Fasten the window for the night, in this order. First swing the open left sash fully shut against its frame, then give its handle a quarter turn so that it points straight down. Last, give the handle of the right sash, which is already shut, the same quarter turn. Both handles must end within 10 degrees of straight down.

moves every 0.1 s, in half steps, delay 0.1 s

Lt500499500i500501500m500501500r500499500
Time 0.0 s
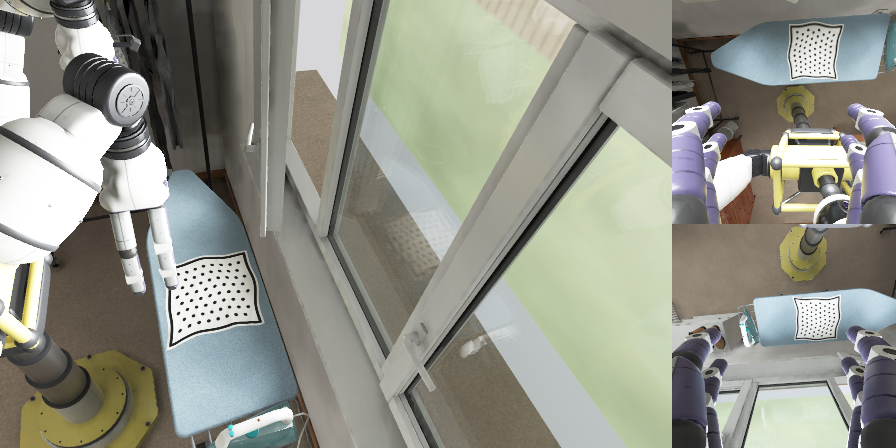C549 R431681384500600500469500595202t529383735i529616735m471616735r471384735e379654295 L377681479500600500531500405202t529617735i529383734m471383734r471617734e296654543

L504502502503502498500t500497501i500504502m500504502r500496502
L511506505508508494500t500493502i500510503m500510503r500490503
L516510509512512492500t500496501i500506502m500506502r500494502
L518512509513512491500t500489503i500518504m500518504r500482504
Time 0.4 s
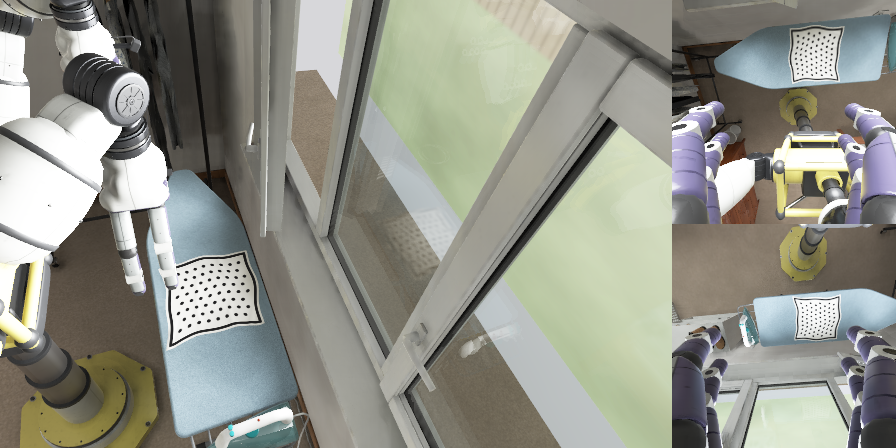C549 R431681384500600500469500595202t529383735i529616735m471616735r471384735e379654295 L379682480502600503527503404196t529612736i529390737m471390737r471610737e296654543

L521512513515512490500t500499499i500499498m500499498r500501498
L521514513517514489500t500501498i500496497m500496497r500504497
L523516513517516486500t500502497i500494496m500494496r500506496
L523516513517518486500t500496499i500500498m500500498r500500498e488498503
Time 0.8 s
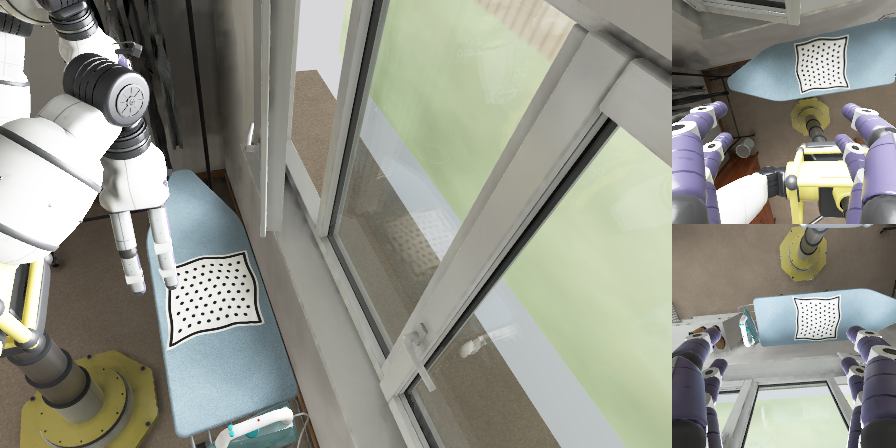C549 R431681383500600500469500595202t529383735i529616735m471616735r471384735e379654295 L383685483510599513518511402191t529609735i529392736m471392736r471608736e297654543

L526516517519518485500t500494499i500503499m500503499r500497499
L527518515519520485500t500494500i500505500m500505500r500495500
L527520515520520484500i500505500m500505500r500495500
L531520518522520483500t500497500i500505500m500505500r500495500
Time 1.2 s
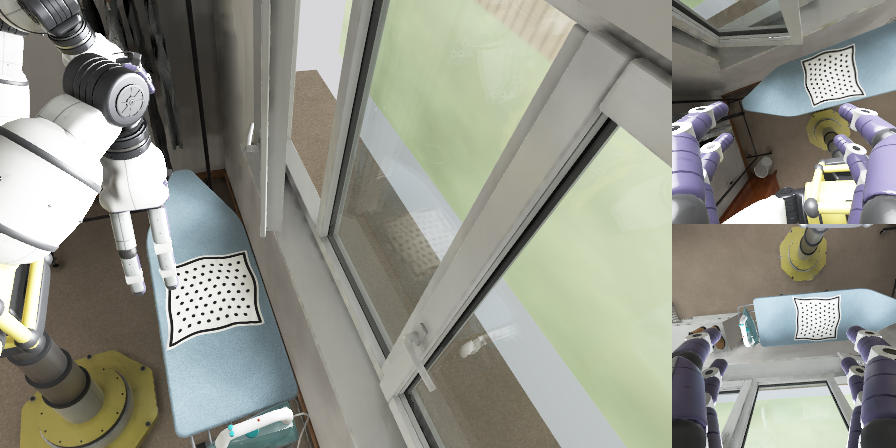C549 R431681383500600500469500595202t529383735i529616735m471616735r471384735e379654295 L390688487522595524506523403179t529602734i529397735m471397735r471603735e295654544

L531520518522520483500t500493500i500505500m500505500r500495500
L532520519522522483500t500497500i500506500m500506500r500494500e483506518
L533522521522524483500t500492500i500505500m500505500r500495500
L532524522522524483500t500493500i500506500m500506500r500494500
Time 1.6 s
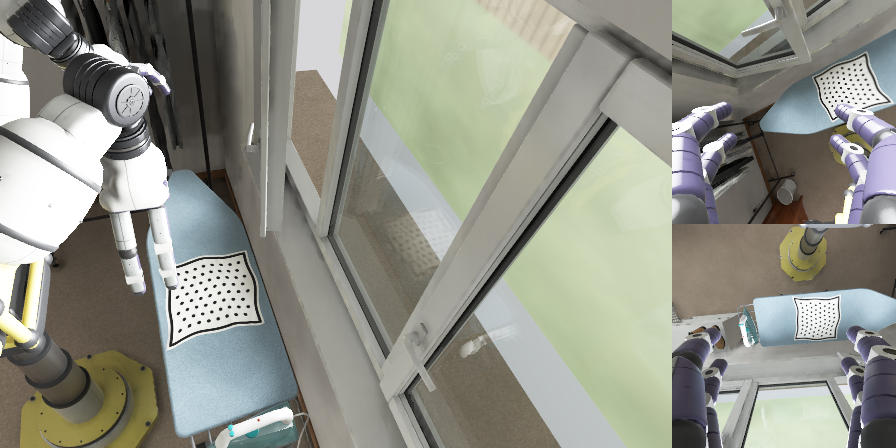C549 R431681383500600500469500595202t529383735i529616735m471616735r471384735e379654295 L397692491537586535495539408167t529596735i529404734m471404734r471596734e294655547

L533524524524524482500t500492500i500505500m500505500r500495500
L533524524524524482500t500494500i500506500m500506500r500494500
L532526522524524482500t500494500i500511500m500511500r500489500e494526545
L532526522524526482500t500495500i500506500m500506500r500494500e507538558
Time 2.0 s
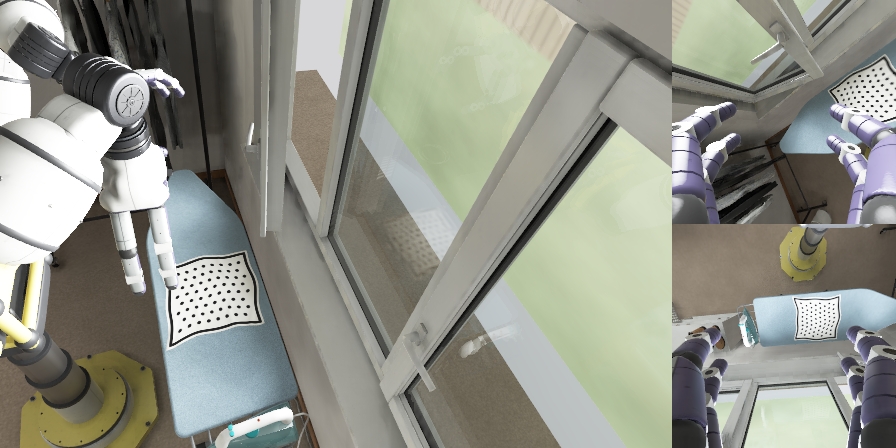C549 R431681383500600500469500595202t529383735i529616735m471616735r471384735e379654295 L404696496551576541487554417152t529587735i529409734m471409734r471591734e291658553

L533526524523526480500t500495500i500506500m500506500r500495500
L534528525522524483500t500495500i500507500m500507500r500493500e502542557
L534526525522524483500t500494500i500511500m500511500r500489500e505544554
L537526526524524482500t500493500i500506500m500506500r500494500
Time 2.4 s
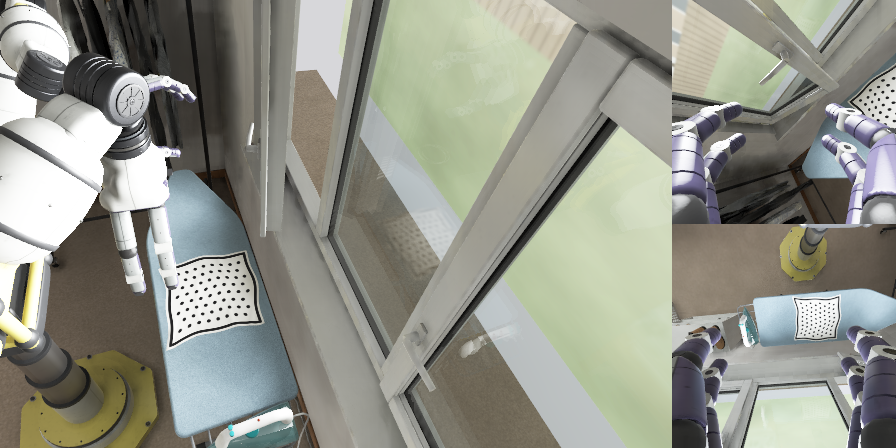C549 R431681384500600500469500595202t529383735i529616735m471616735r471384735e379654295 L413701501569559542481571433133t529579734i529421734m471421734r471580734e292665563

L537526526522524483500t500493500i500506500m500506500r500494500
L534526525523524484500t500494500i500505500m500505500r500493500
L534526525523524484500t500494500i500505500m500505500r500495500
L534526525522524483500i500506500m500506500r500494500
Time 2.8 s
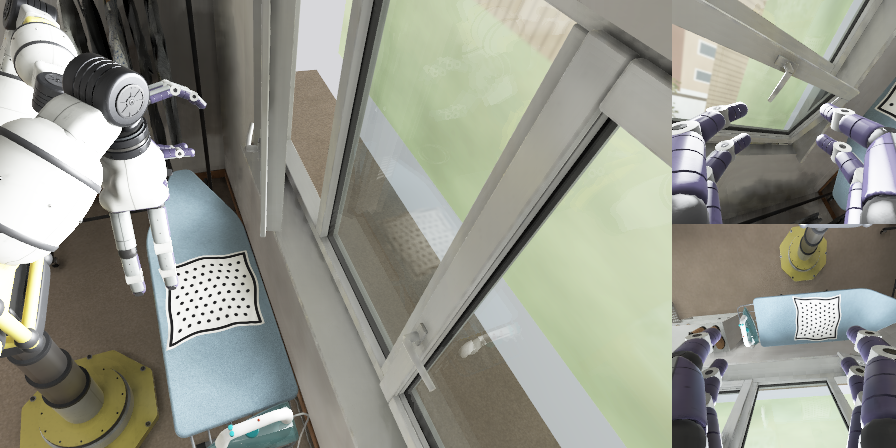C549 R431681383500600500469500595202t529383735i529616735m471616735r471384735e379654295 L421706506582542539480584450116t529570734i529429734m471429734r471571734e292674573

L532526526520524484500t500496500i500505500m500505500r500495500
L531526525520524484500t500494500i500506500m500506500r500494500
L530522523520522484500t500498500e480558552
L532522522520522484500t500491499i500514499m500514499r500486499
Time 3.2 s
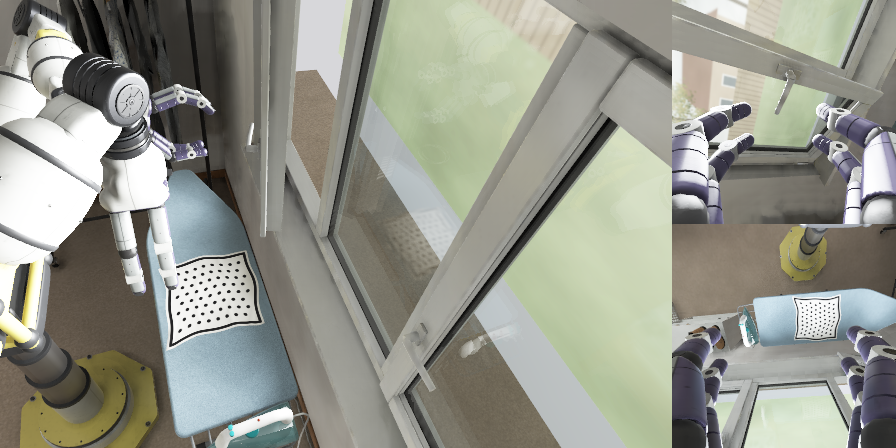C549 R431681384500600500469500595202t529383735i529616735m471616735r471384735e379654295 L428710510592527530483593467103t529564734i529435734m471435734r471564734e290685584

L530520523519522485500t500495500i500505500m500505500r500495500
L527522523517520486500t500495500i500505500m500505500r500495500
L526522524518518488500t500496501i500504501m500504501r500496501
L526520521517518489500t500496500
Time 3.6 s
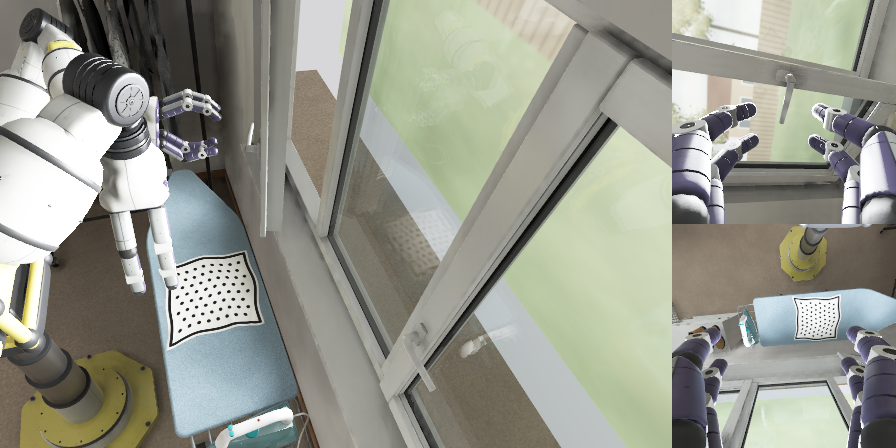C549 R431681384500600500469500595202t529383735i529616735m471616735r471384735e379654295 L435713514597514520490598483088t529557734i529443734m471443734r471556734e287697594

L523518520514518488500t500495500i500505500m500505500r500495500
L521518520514516488500t500495500i500505500m500505500r500495500
L520516518512516489500t500495500i500505500m500505500r500495500e479552529
L520514515510514491500t500495500i500505500m500505500r500496500
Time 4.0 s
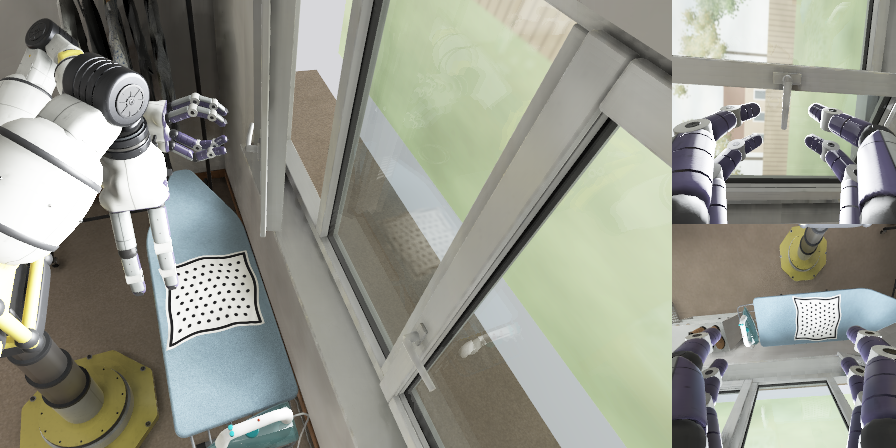C549 R431681384500600500469500595202t529383735i529616735m471616735r471384735e379654295 L440716518599504510496600495075t529551734i529450735m471450735r471550735e284709601

L513510513508510494500t500495499i500507499m500507499r500493499
Lt500489497i500517496m500517496r500483496
Lt500500501i500499500m500499500r500501500
L500500500t500503501r500506501
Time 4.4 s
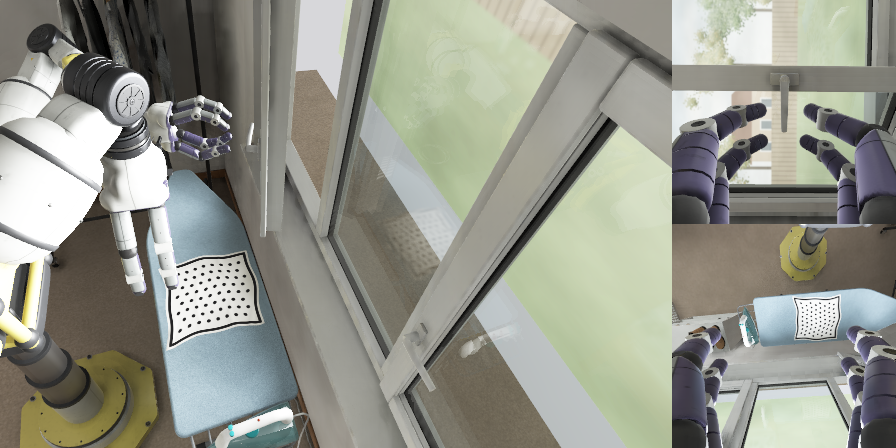C549 R431681384500600500469500595202t529383735i529616735m471616735r471384735e379654295 L442718519600500504500600501053t529541733i529462732m471462732r471537732e281715605

Lt500503501i500493502m500493502r500507502
L508502502t500501500i500498501m500498501r500502501
L518502502t500499500
L529502504
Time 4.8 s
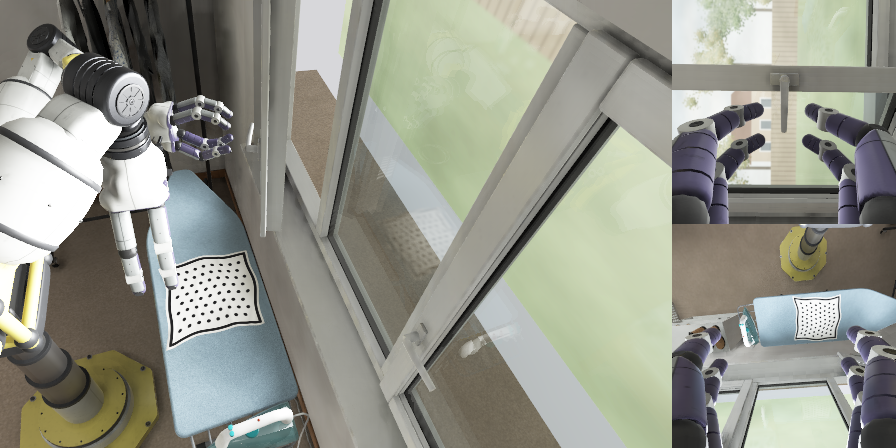C549 R431681384500600500469500595202t529383735i529616735m471616735r471384735e379654295 L443718519600501504499600500066t529546734i529454735m471454735r471546735e282715605

L537500504i500501500m500501500r500499500
L541500504t500499500i500504499m500504499r500496499
L541500504t500496499i500508498m500508498r500492498e526492492
L541500506t500498500i500503500m500503500r500497500
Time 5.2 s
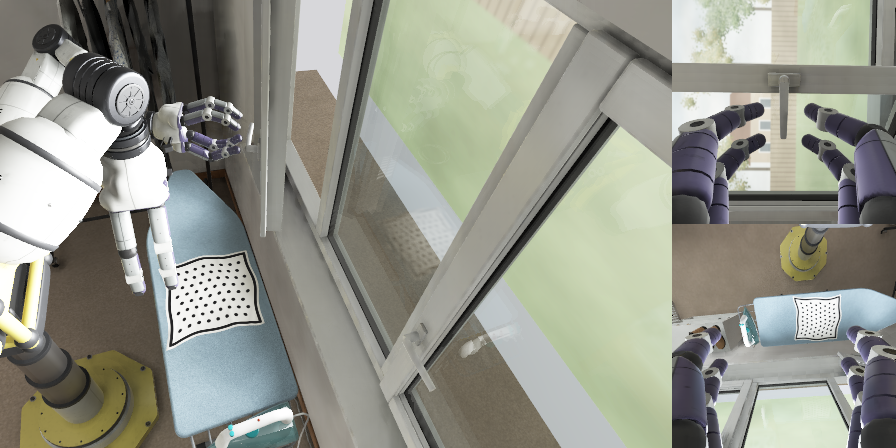C549 R431681383500600500469500595202t529383735i529616735m471616735r471384735e378654295 L451718520600501505499600500062t529544734i529457734m471457734r471543734e287714604

L538500506t500495499i500507499m500507499r500493499
L532500505t500501501i500497501m500497501r500503501
L529500504e517496493
L518500502
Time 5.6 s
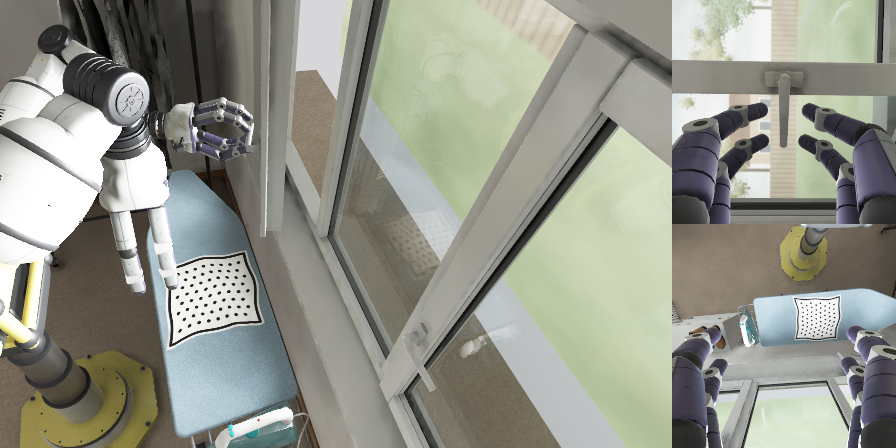C549 R431681384500600500469500595202t529383735i529616735m471616735r471384735e378654295 L459718521600501505499600500056t529542734i529460734m471460734r471540734e292713602

L508500502
hold
Lt500499500i500501500m500501500r500499500
Lt500495500i500505500m500505500r500495500
Lt500495500
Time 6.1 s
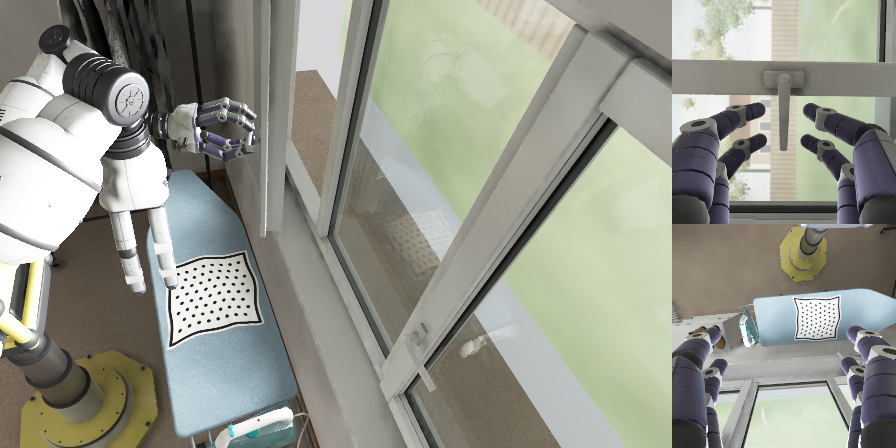C549 R431681384500600500469500595202t529383735i529616735m471616735r471384735e379654295 L460718521600501504499600500059t529542735i529458734m471458734r471542734e293713601

Lt500495500i500505500m500505500r500495500
Lt500495500i500505500m500505500r500495500
Lt500495500i500504500m500505500r500496500
Lt500495500i500504500m500505500r500496500
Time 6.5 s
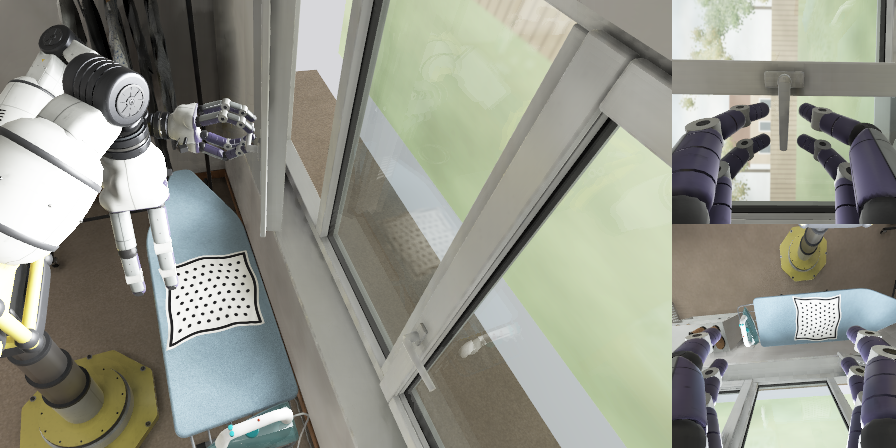C549 R431681383500600500469500595202t529383735i529616735m471616735r471384735e379654295 L461718521600501504499600500044t529535735i529465734m471465734r471535734e293713601

Lt500495500i500504500m500504500r500496500
Lt500495500i500504500m500504500r500496500
Lt500495500i500504500m500504500r500496500
Lt500495500i500504500m500504500r500496500
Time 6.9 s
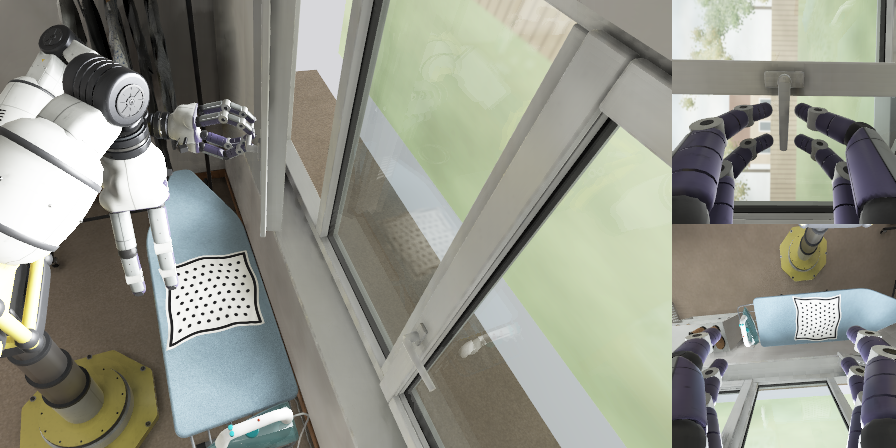C549 R431681383500600500469500595202t529383735i529616735m471616735r471384735e378654295 L461718521600501504499600500034t529529735i529469734m471469734r471531734e293713601

Lt500495500i500504500m500504500r500496500
Lt500495500i500504500m500504500r500496500
Lt500495500i500504500m500504500r500496500
Lt500495500i500504500m500504500r500496500
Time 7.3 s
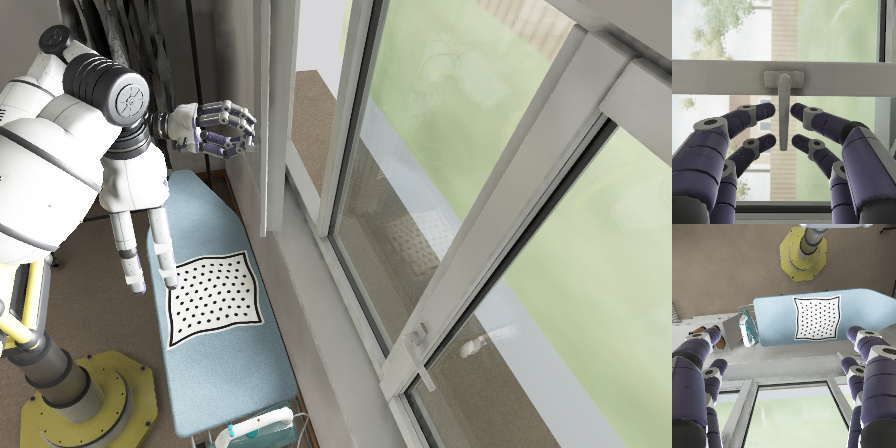C549 R431681383500600500469500595202t529383735i529616735m471616735r471384735e378654295 L461718521600501504499600500021t529521734i529474734m471475734r471526734e293713601

Lt500495500i500504500m500504500r500496500
Lt500501500i500504500m500504500r500496500
Li500504500m500504500r500496500
Li500505500m500499500r500496500
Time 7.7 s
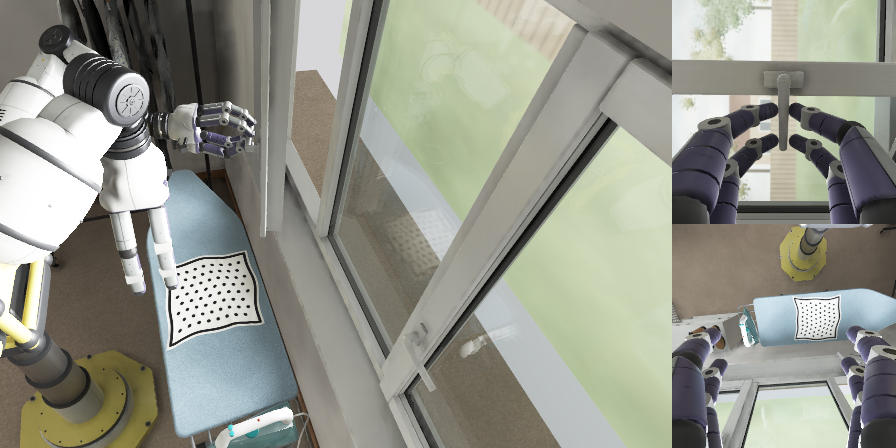C549 R431681383500600500469500595202t529383735i529616735m471616735r471384735e379654295 L460718521600501504499600500015t529520735i529479734m471479735r471521734e293713601

Li500500501m500499500r500501500
Lt500489496i500513495m500514495r500487495
Lt500480491i500527487m500528488r500473488
Lt500474488i500536481m500536482r500464482
Lr500466483
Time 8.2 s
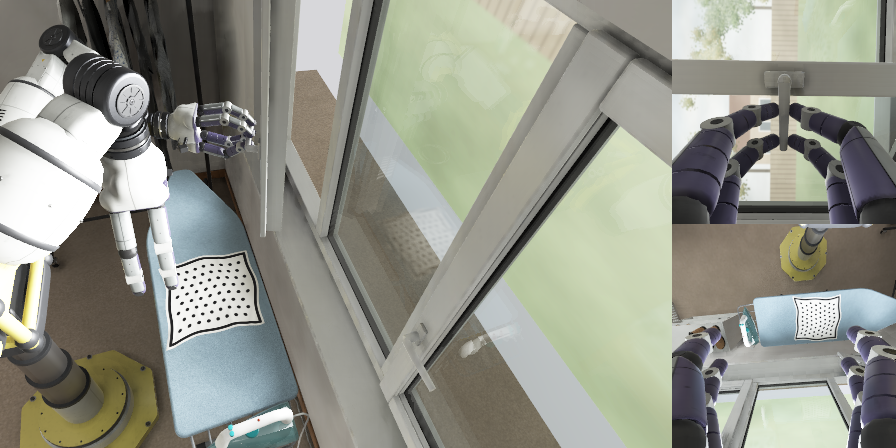C549 R431681383500600500469500595202t529383735i529616735m471616735r471384735e378654295 L461718521600501504499600500011t529518734i529481734m471481734r471519734e294713601

L502500499t500476489
L509498499499498498500i500534483
L518498498499496498500
L528498498500494500500
L537496497500492500500
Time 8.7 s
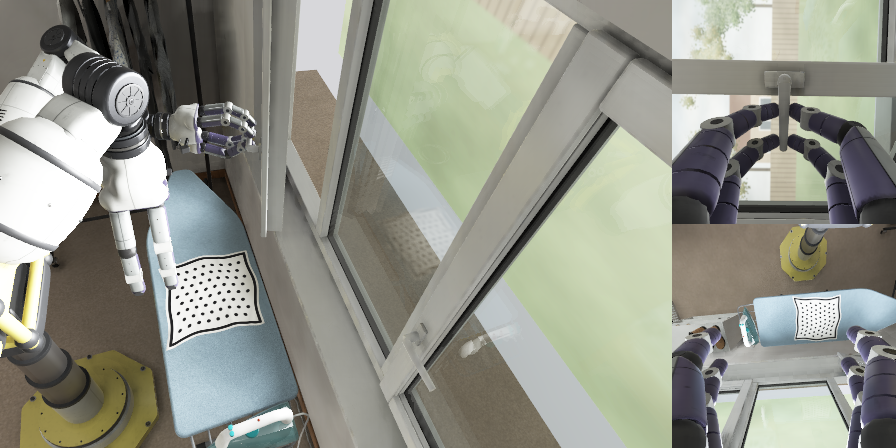C549 R431681384500600500469500595202t529383735i529616735m471616735r471384735e378654295 L462718521600500506500600500010t529517734i529482734m471482733r471517733e296712601

L541498496500490500500e551472473
L545498496499488498500
L547498498499488498500
L545498499500490500500
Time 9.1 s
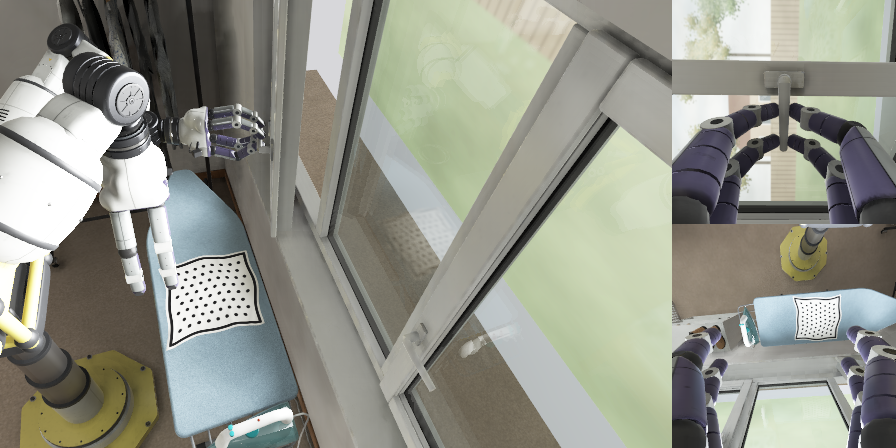C549 R431681384500600500469500595202t529383735i529616735m471616735r471384735e379654295 L470718521599500513500600500010t529517734i529482734m471482733r471518733e306707595

L545498499500490500500
L544498501500488500500e549482465
L546498503499488498500
L547498505499490498500
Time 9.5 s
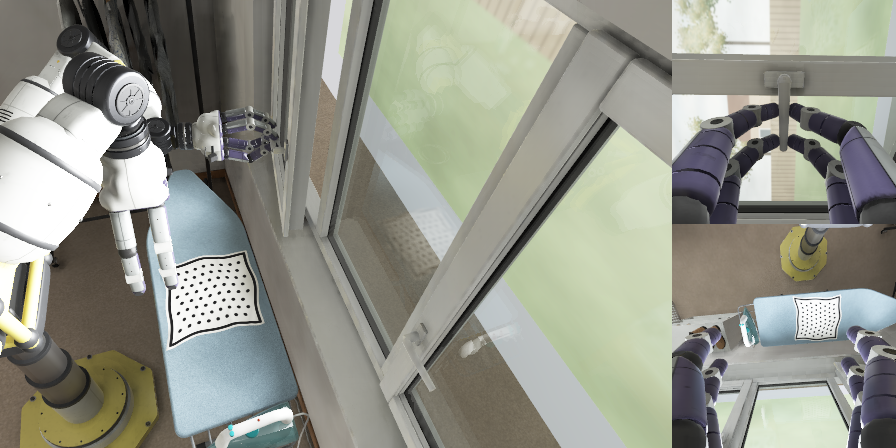C549 R431681384500600500469500595202t529383735i529616735m471616735r471384735e378654295 L479718522598501521499600500010t529517734i529482734m471482733r471518733e316704589

L545500506500490500500
L539500505500490500500
L535500505500490500500e536490471
L533500506499492498500
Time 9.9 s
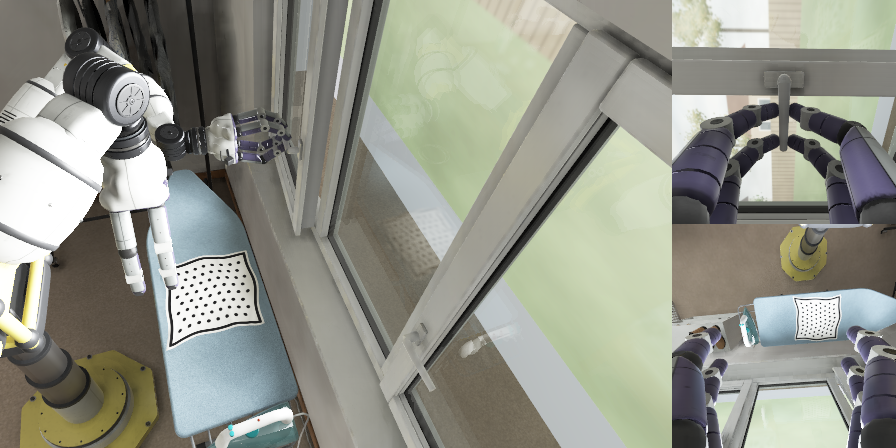C549 R431681383500600500469500595202t529383735i529616735m471616735r471384735e378654295 L489718523596501529499600500010t529517734i529482734m471482733r471518733e326702582

L531500506499494498500
L527500504500494500500
L522500504500494500500
L518500502
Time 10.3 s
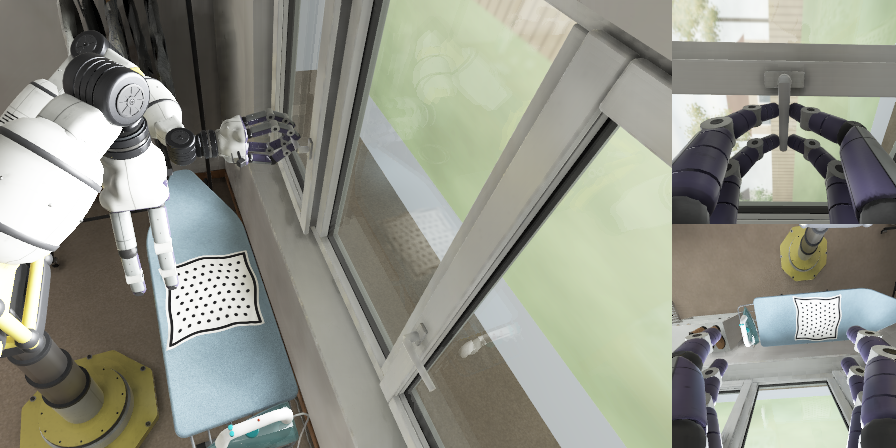C549 R431681384500600500469500595202t529383735i529616735m471616735r471384735e378654295 L495718524594501534499600500010t529517734i529482734m471482733r471518733e332701577

L514500503499498498500
L511500502500498500500
L508500502500498500500
L508500502500498500500
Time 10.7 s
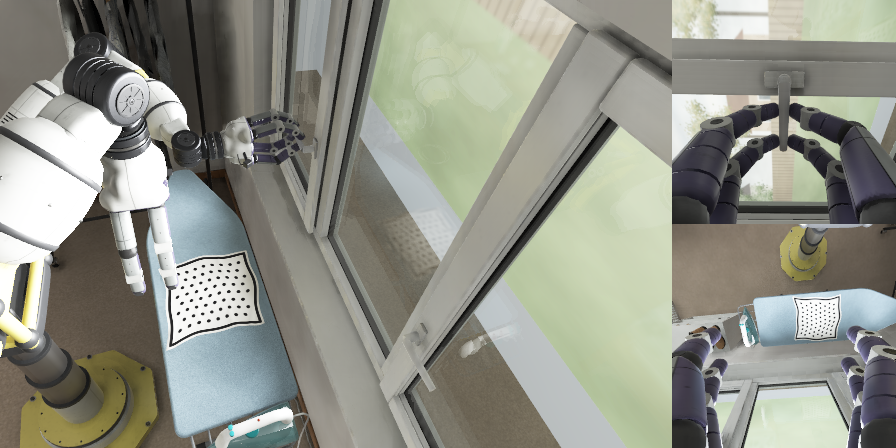C549 R431681384500600500469500595202t529383735i529616735m471616735r471384735e379654295 L498718525593500537499600500010t529517734i529482734m471482733r471517733e335701575

L507500500
L506500501
hold
L500500500
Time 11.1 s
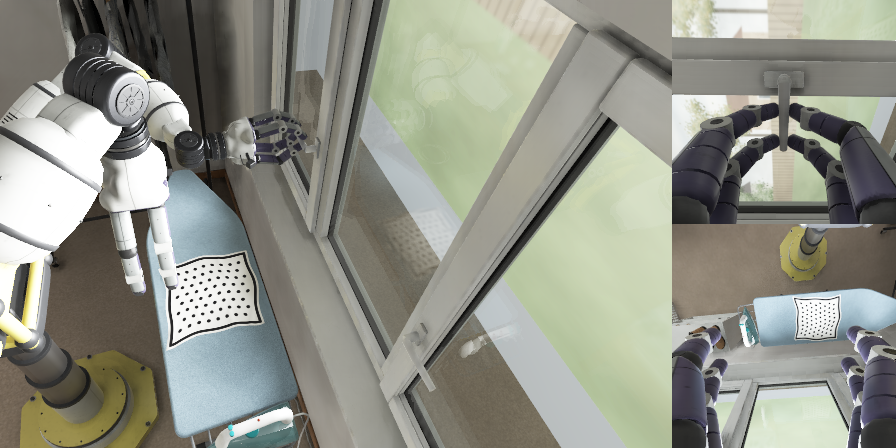C549 R431681384500600500469500595202t529383735i529616735m471616735r471384735e379654295 L500718526593501538499600500010t529517734i529482734m471482733r471517733e337701574

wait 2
L503500501
L506498501
L507498503
L507498503
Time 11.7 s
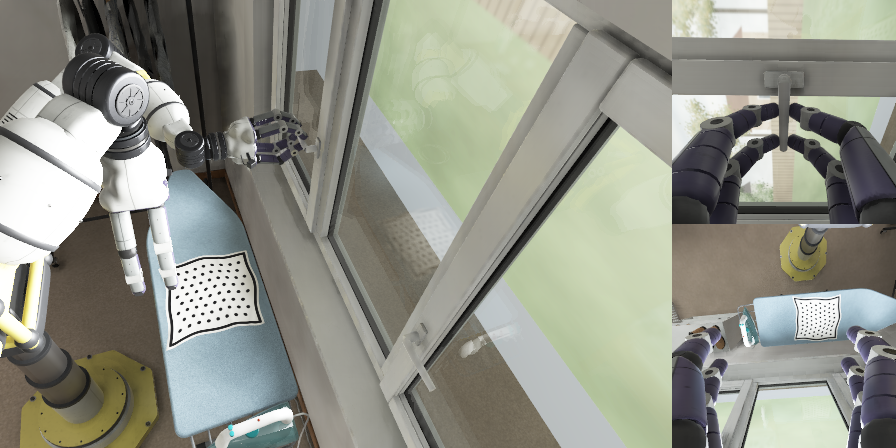C549 R431681384500600500469500595202t529383735i529616735m471616735r471384735e379654295 L500718526592501538499600500010t529517734i529482734m471482733r471518733e337701573

L507498503
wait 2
L507502503495500496500
L507506503488500493500e505508504
L507512503483500492500
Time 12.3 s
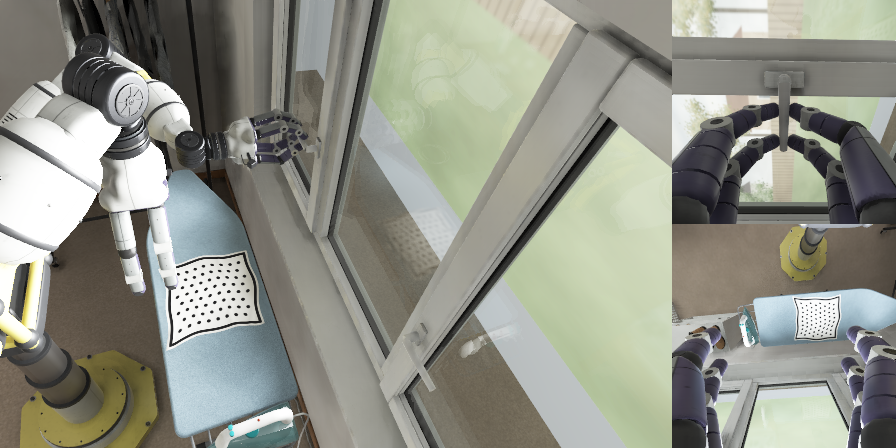C549 R431681383500600500469500595202t529383735i529616735m471616735r471384735e379654295 L500718526592500538500600499010t529517734i529482733m471482733r471517733e337702573

L508518502477500491500
L508524502471500488500i500532484r500471485
L509532499465502487500m500540482r500474486
L509538496461502485500r500478489
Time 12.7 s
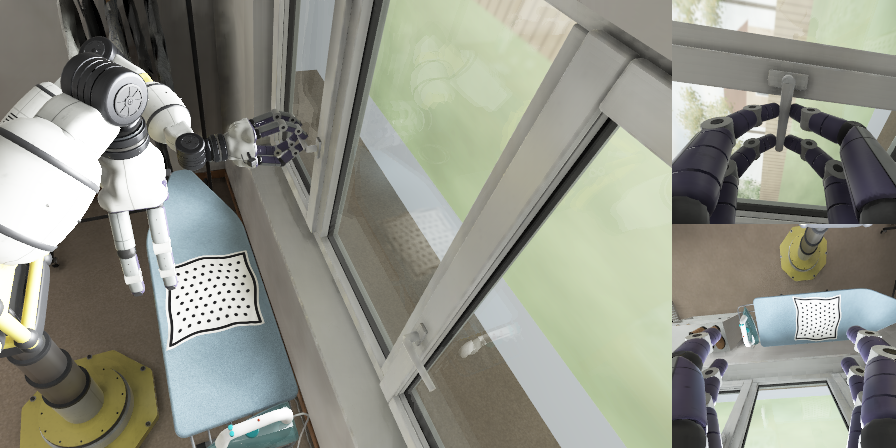C549 R431681383500600500469500595202t529383735i529616735m471616735r471384735e379654295 L500719525592499539506599487010t528518734i529483733m471474735r471510731e339705574

L510544493458502485500i500533483r500477487
L510546491456502484500
L511546488456502484500
L512546485453502484500
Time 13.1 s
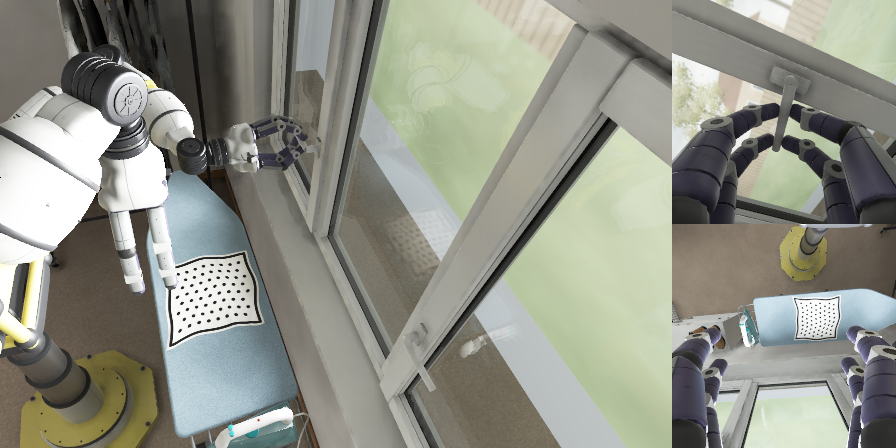C549 R431681383500600500469500595202t529383735i529616735m471616735r471384735e379654295 L501723525592499539515592465009t528518734i529483733m471471736r471507730e342712577

L512544482454502482500e525550505
L514542481456502484500
L514540478456502484500
L515540476456502484500
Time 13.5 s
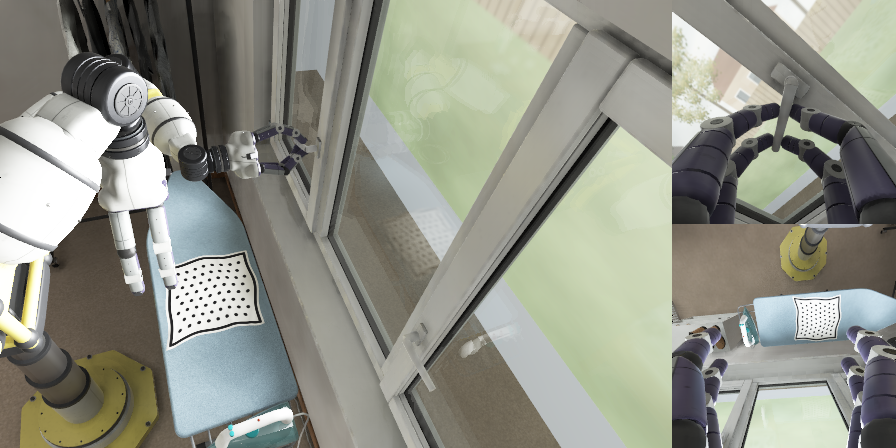C549 R431681383500600500469500595202t529383735i529616735m471616735r471384735e379654295 L502728523592499539525578442009t528518734i529483733m471471736r471507729e346721578

L517538472456502484500e526538492
L518534469456504484500e523518487
L516532467456504484500e520506484
L518528466457502486500e522504483
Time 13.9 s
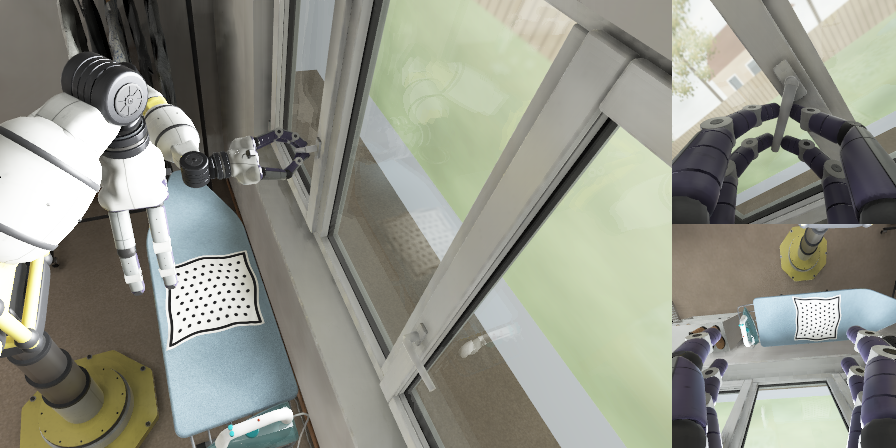C549 R431681384500600500469500595202t529383735i529616735m471616735r471384735e379654295 L503732520592499539532557424009t528518734i529483733m471471736r471506729e350726577

L519526463457502486500e523504480
L518522462458504485500e523504480
L515520458462504487500i500533484m500548478r500481490e521504481
L506518455463504489500r500487494e521506481
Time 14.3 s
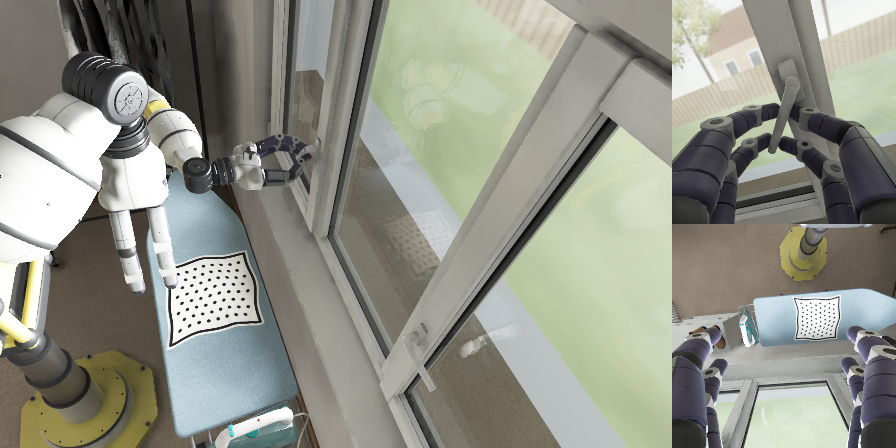C549 R431681384500600500469500595202t529383735i529616735m471616735r471384735e379654295 L506734517592499539537532413003t529513732i529484732m471470737r471499725e353725574

L494514451466502489500e519506482
L494512451469502490500e519506482
L494510451472502490500
L491508455477500491500e518504483
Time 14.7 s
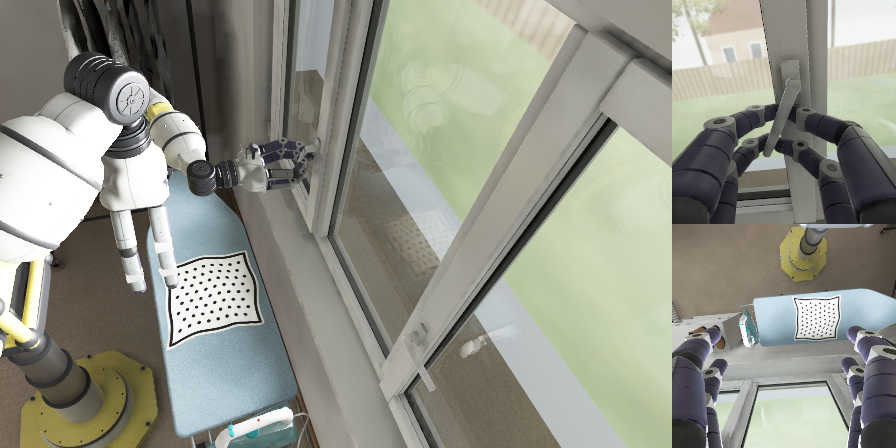C549 R431681384500600500469500595202t529383735i529616735m471616735r471384735e379654295 L509735514593500538538512408000t529508730i529489731m471472736r471494723e355726572

L491506458481500493500
hold
L489506462
hold
